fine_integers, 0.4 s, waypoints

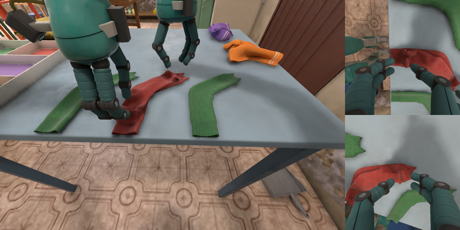R 522 -10 61, 0 0 -100, 50 -87 0, 34, tips 0 -26 145, 12 25 147, -12 25 147. L 355 93 61, 0 0 -100, 100 -3 0, 34, tips 0 26 145, 12 -25 147, -12 -25 147. Base. Head 0 49. Camera 186 0 216, 66 0 -75, 0 -100 0
52240,-1035,6135,30360,8071,5,3356,0,-2581,14524,1152,2459,14662,-1151,2510,14675,35523,9290,6129,22513,21849,13,3403,0,2623,14534,1151,-2495,14654,-1152,-2485,14657,0,0,0,-17,8517

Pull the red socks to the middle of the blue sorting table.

52057,-740,5702,30360,8067,11,2475,0,-2181,14524,1151,1959,14662,-1152,2010,14675,35927,9396,5689,22535,21897,-35,2424,0,2123,14534,1152,-1995,14654,-1151,-1985,14657,6,10,1,-17,8526
